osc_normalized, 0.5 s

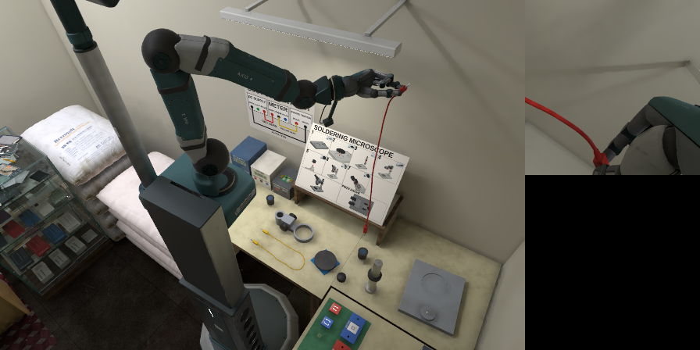R 347 -432 1654, 0 -100 2, 99 0 12, 1, tips 15 35 125, 16 57 126, 7 45 62. Base. Camera -443 -589 2156, 54 43 -72, 54 -84 -9

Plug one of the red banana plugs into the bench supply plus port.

[0.001, 0.005, -0.002, 0.000, 0.000, 0.000, 1.00, 0.000, 0.000, 0.000, 0.000, 0.000, 0.000, 0.000, 0.000, 0.000, -0.793, -0.079, 0.327]
